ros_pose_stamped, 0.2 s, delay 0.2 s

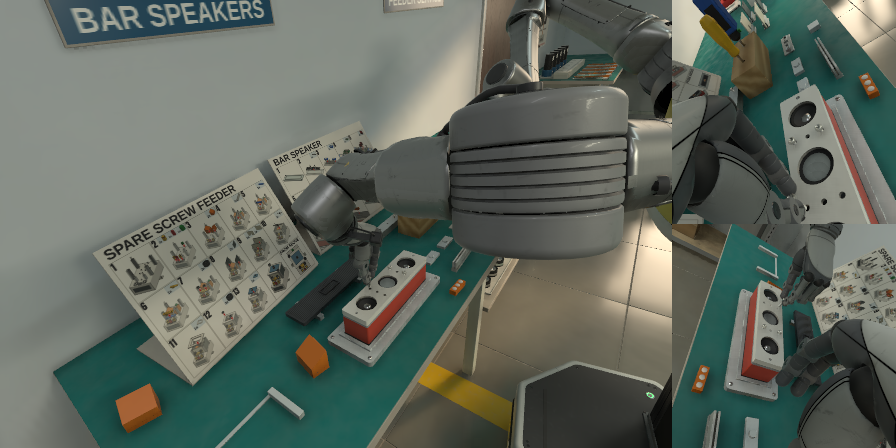R 455 -38 209, 0 0 -100, 56 83 0, 70, tips 11 7 134, 26 94 135, 7 94 135, -11 44 72. L 598 250 118, 0 0 -100, 1 100 0, 0, tips 17 -40 134, 18 -61 135, 7 -48 75, -11 -45 66. Base. Camera 354 772 565, 44 -75 -49, -89 -45 -11
right_pose: {position: {x: 0.4547, y: -0.0376, z: 0.2086}, orientation: {x: 0.292, y: 0.956, z: 0.002, w: 0.000}}
right_gripper: {position: 0.0705}
right_thumb: {thumb_x: 0.0115, thumb_y: 0.0074, thumb_z: 0.1341}
right_index: {index_x: 0.0260, index_y: 0.0940, index_z: 0.1351}
right_middle: {middle_x: 0.0072, middle_y: 0.0942, middle_z: 0.1350}
right_ring: {ring_x: -0.0106, ring_y: 0.0436, ring_z: 0.0715}
left_pose: {position: {x: 0.5977, y: 0.2503, z: 0.1175}, orientation: {x: -0.007, y: -1.000, z: 0.001, w: 0.002}}
left_gripper: {position: 0.0000}
left_thumb: {thumb_x: 0.0168, thumb_y: -0.0400, thumb_z: 0.1342}
left_index: {index_x: 0.0176, index_y: -0.0613, index_z: 0.1354}
left_middle: {middle_x: 0.0070, middle_y: -0.0475, middle_z: 0.0747}
left_ring: {ring_x: -0.0107, ring_y: -0.0446, ring_z: 0.0660}
base: {forward: 0.0000, left: 0.0000, turn_left: 0.000}

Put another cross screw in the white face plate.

right_pose: {position: {x: 0.4544, y: -0.0376, z: 0.2088}, orientation: {x: 0.292, y: 0.956, z: 0.002, w: 0.000}}
right_gripper: {position: 0.0707}
right_thumb: {thumb_x: 0.0118, thumb_y: 0.0072, thumb_z: 0.1341}
right_index: {index_x: 0.0260, index_y: 0.0941, index_z: 0.1351}
right_middle: {middle_x: 0.0072, middle_y: 0.0940, middle_z: 0.1350}
right_ring: {ring_x: -0.0106, ring_y: 0.0436, ring_z: 0.0708}
left_pose: {position: {x: 0.5981, y: 0.2485, z: 0.1174}, orientation: {x: -0.007, y: -1.000, z: 0.000, w: 0.003}}
left_gripper: {position: 0.0003}
left_thumb: {thumb_x: 0.0167, thumb_y: -0.0438, thumb_z: 0.1329}
left_index: {index_x: 0.0181, index_y: -0.0579, index_z: 0.1343}
left_middle: {middle_x: 0.0070, middle_y: -0.0474, middle_z: 0.0745}
left_ring: {ring_x: -0.0107, ring_y: -0.0446, ring_z: 0.0659}
base: {forward: 0.0000, left: 0.0001, turn_left: 0.000}
